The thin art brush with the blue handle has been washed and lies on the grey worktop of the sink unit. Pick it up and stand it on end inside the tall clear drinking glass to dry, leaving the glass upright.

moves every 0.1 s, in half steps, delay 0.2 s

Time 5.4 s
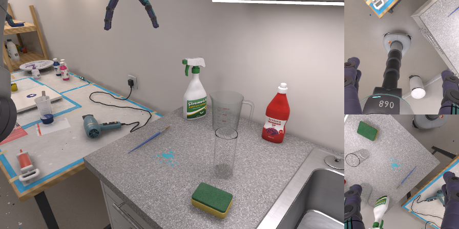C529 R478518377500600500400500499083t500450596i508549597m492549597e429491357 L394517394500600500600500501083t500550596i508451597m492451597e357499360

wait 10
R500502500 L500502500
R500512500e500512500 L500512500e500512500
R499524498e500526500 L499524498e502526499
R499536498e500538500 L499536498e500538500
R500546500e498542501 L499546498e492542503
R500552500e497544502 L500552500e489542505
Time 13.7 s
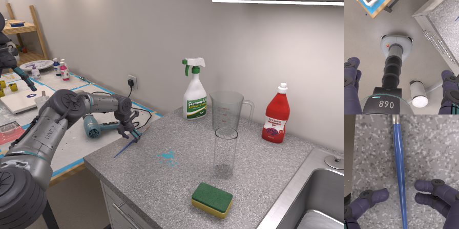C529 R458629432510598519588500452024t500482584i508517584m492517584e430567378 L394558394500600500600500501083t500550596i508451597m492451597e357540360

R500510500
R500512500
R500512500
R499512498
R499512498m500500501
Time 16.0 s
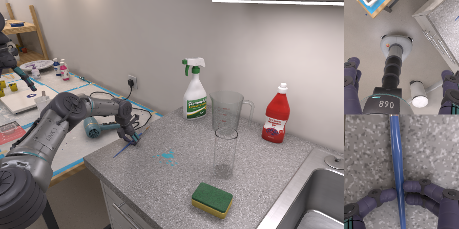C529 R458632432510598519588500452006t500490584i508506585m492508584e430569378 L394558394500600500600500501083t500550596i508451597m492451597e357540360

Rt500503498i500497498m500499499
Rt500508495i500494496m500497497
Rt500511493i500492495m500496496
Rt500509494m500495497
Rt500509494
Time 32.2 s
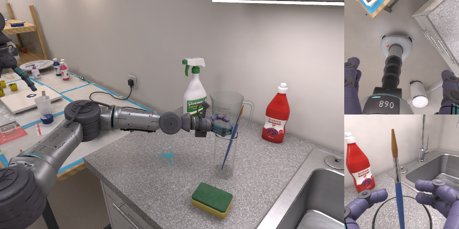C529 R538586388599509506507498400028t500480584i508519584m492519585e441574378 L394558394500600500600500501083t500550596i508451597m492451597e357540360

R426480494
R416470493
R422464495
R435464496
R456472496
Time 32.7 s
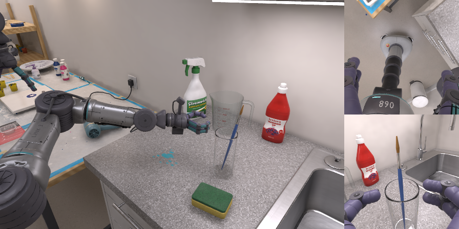C529 R518581387599509507507498400040t500474584i508525584m492525584e422566377 L394558394500600500600500501083t500550596i508451597m492451597e357540360

R473482496
R487490499
hold
hold
hold
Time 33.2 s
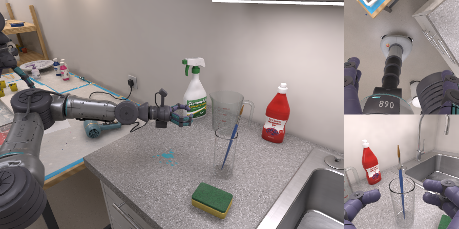C529 R511576387599509506507498400040t500474584i508525584m492525584e414565375 L394558394500600500600500501083t500550596i508451597m492451597e357540360

hold
hold
hold
hold
hold
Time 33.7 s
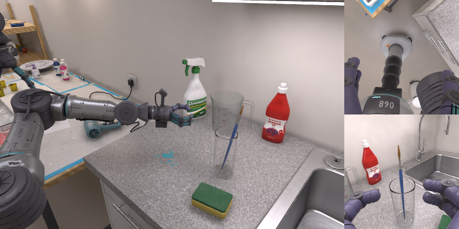C529 R511576387599509506507498400040t500474584i508525584m492525584e414565375 L394558394500600500600500501083t500550596i508451597m492451597e357540360

hold
hold
hold
hold
hold
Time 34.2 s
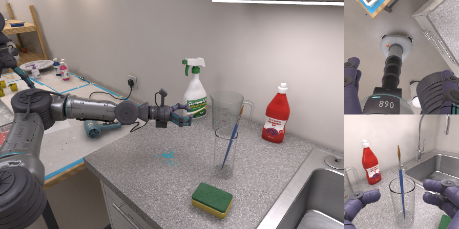C529 R511576387599509506507498400040t500474584i508525584m492525584e414565375 L394558394500600500600500501083t500550596i508451597m492451597e357540360

done
